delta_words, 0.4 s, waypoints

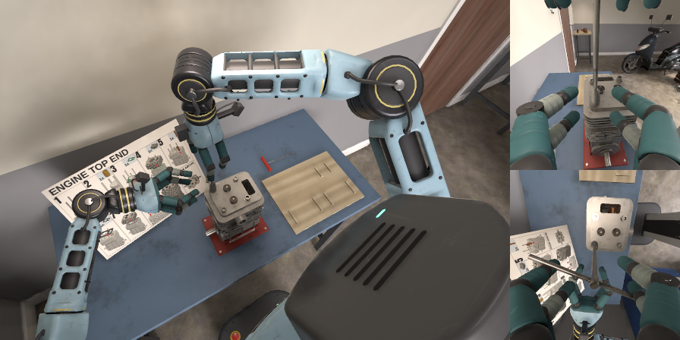R -81 508 358, 0 100 0, 53 0 -85, 70, tips 15 -51 130, 19 35 131, -19 52 131, -19 -35 132. L -137 620 335, 88 26 39, 41 0 -91, 40, tips 18 28 131, 19 -28 131, -19 -28 131, -19 28 131. Base. Camera 923, 5 84 54, 100 -6 0

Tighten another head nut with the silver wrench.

R left 1 up 1 near 1 tipaway 0 close 16t503510501i500502500m500485501r500498500 L left 1 near 1 tipaway 0 open 1i500500500m500500500r500500500
